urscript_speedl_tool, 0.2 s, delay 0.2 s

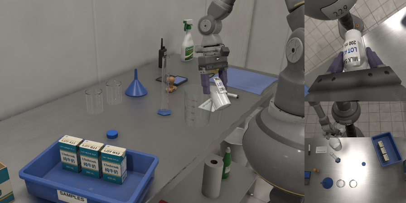R 231 412 993, 12 96 -27, -88 -2 -47, 66. Camera 594, 0 42 91, 100 -1 0

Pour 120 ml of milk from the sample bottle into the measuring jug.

speedl(in_tool([0.006, 0.001, -0.006, -0.25, 0.03, -0.34]), a=5)
rq_move(103)
